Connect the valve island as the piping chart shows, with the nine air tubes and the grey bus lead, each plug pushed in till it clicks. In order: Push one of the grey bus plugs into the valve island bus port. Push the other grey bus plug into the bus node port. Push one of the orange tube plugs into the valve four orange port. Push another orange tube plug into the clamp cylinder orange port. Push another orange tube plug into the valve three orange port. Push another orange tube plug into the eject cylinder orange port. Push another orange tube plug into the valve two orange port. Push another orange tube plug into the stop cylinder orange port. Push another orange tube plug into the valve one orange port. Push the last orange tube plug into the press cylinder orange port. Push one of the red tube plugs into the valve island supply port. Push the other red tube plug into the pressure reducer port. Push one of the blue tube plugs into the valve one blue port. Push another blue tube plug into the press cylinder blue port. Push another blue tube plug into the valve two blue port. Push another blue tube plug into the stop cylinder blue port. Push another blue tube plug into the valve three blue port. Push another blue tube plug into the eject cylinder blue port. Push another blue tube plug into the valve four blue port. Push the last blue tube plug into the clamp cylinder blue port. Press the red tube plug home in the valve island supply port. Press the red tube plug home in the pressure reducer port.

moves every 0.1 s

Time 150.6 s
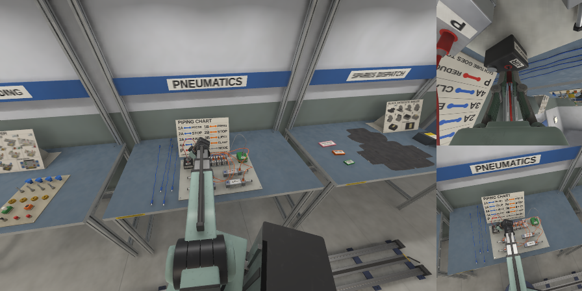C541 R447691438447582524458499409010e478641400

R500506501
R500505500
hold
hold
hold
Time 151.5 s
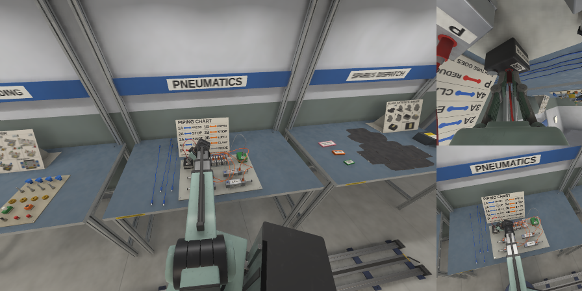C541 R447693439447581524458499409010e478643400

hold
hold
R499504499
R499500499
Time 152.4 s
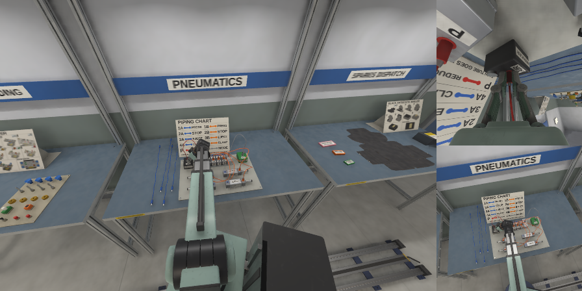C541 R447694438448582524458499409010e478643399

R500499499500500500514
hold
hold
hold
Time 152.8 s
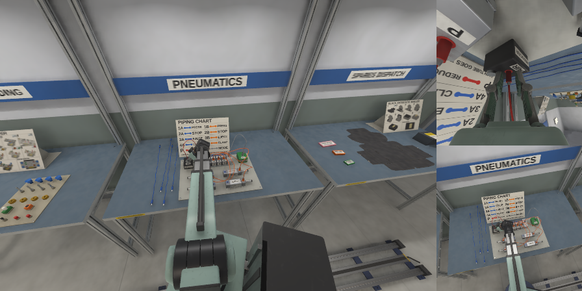C541 R447693438448582524458499409024e478643399

R501498500
R507489497
R514478494
R523464489
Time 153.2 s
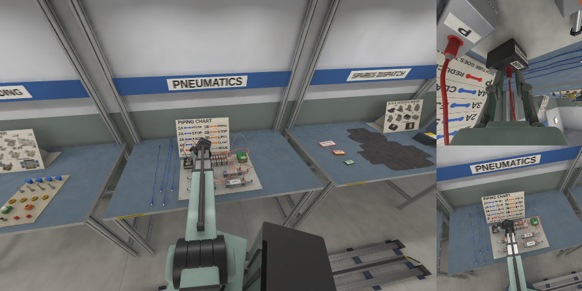C541 R450689437448582524458499409024e480641398

R525455485499498499500
R518451481498494495500
R503455478496488490500
R481466479495482484500
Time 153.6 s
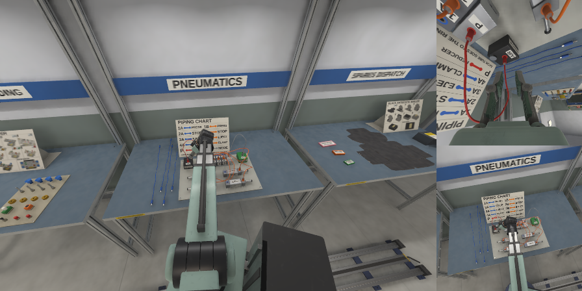C541 R455673430452586517466500406024e484626395

R464479483494477480500
R454490491495475477500
R452497501496474476500
R453501512498474476500
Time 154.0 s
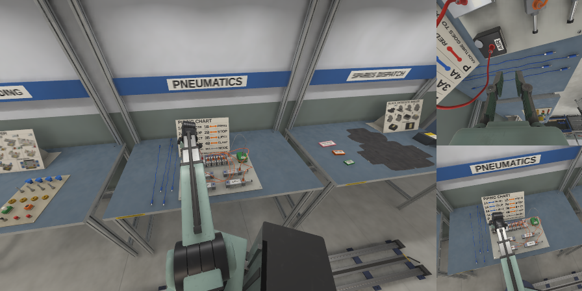C541 R440669428474597501494500400024e463616401

R455504522500473477500
R459507531502473477500
R463509538504473478500
R467510543506473478500
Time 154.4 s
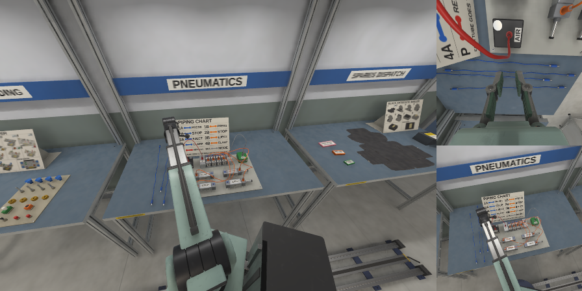C541 R426671439502600500526499404024e437616413

R470512545507472479500
R472514546509472480500
R473516547511472481500
R475518549513472482500
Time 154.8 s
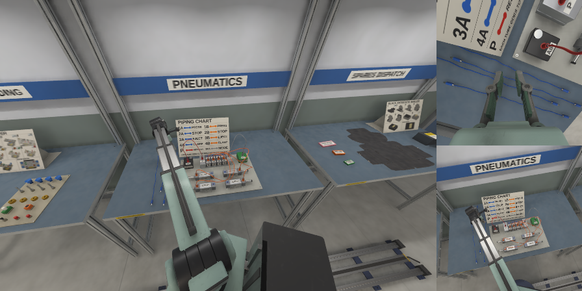C541 R416676455523596515557499418024e416621423

R476519551514472483500
R479521553516472485500
R481521553517472486500
R485523554518472488500
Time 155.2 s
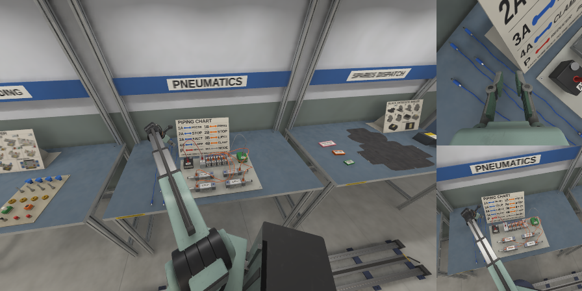C541 R409683473531586541581499441024e404632427

R487523554519472489500
R491523555520472491500
R495522553521473492500
R498521548520475495500
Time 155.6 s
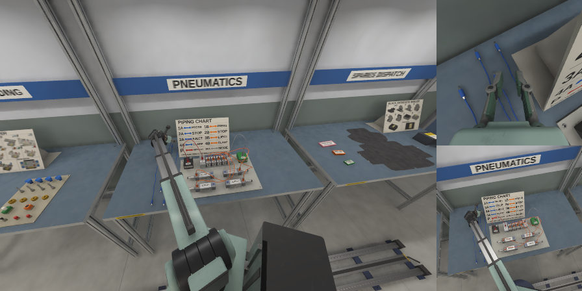C541 R405691492523570568595499470024e404646431

R499520541517478496500
R500516532513483498500
R501510523509488500500
R502506512506493501500
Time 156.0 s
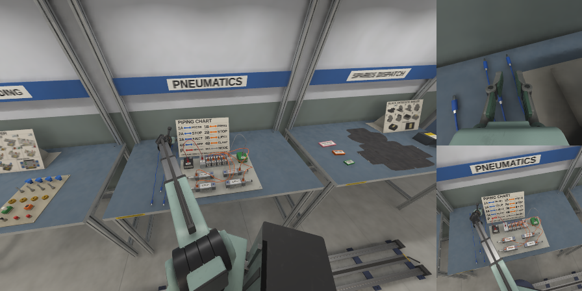C541 R405696503510559580599499488024e410658434

R502502505503497501500
hold
hold
R501505510
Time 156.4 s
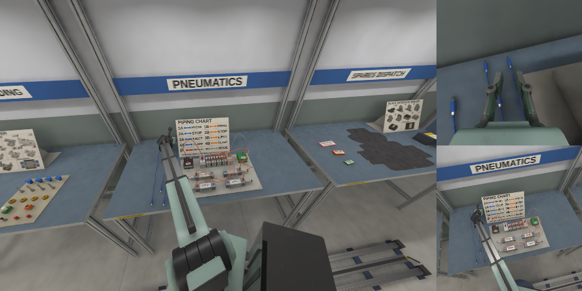C541 R405696503508557581600500490024e412659435

R502511520499500500500
R503518529
R503522532499499500500
R503522530
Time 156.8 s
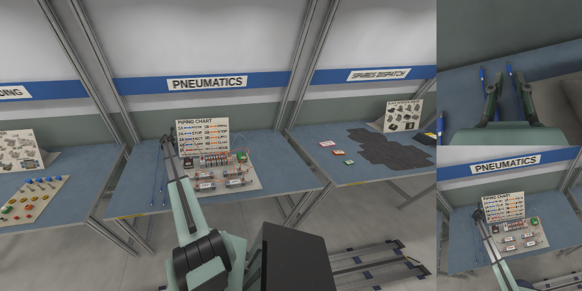C541 R406702513508558581600499491024e412663443

R503520526
R502517519
R501513513501500500500
R501508507
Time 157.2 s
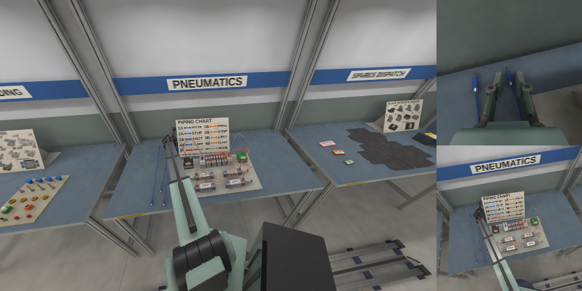C541 R407708520508558581600500491024e413669450

hold
hold
R500503501500500500490
R500503501500500500490
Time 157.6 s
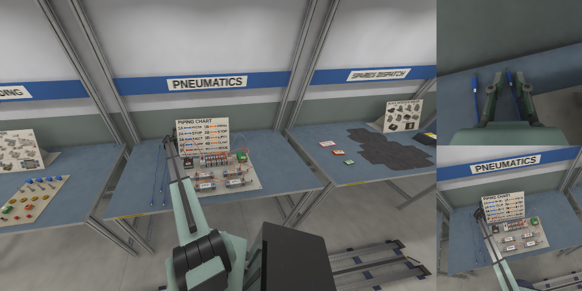C541 R407708520508557582600500491021e413670451

R500503501500500500490
R500503501500500500485
hold
hold
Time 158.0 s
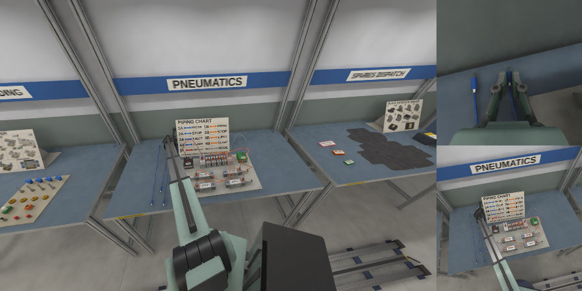C541 R407708520508557582600500491011e413670451

R499501501499500500500
R499493499497500500500
R499482496494500500500
R496469484491502501500
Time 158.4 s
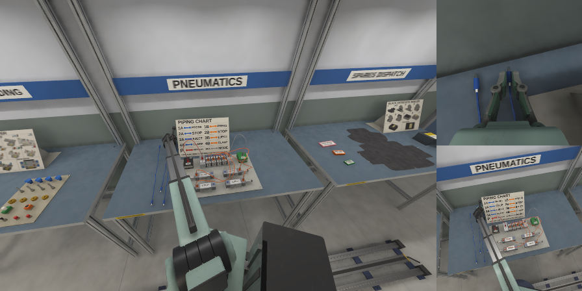C541 R407705519508560579600499491010e413667451

R494461469488503501500
R493459453486505502500
R496459442485507502500
R500462434484509502500
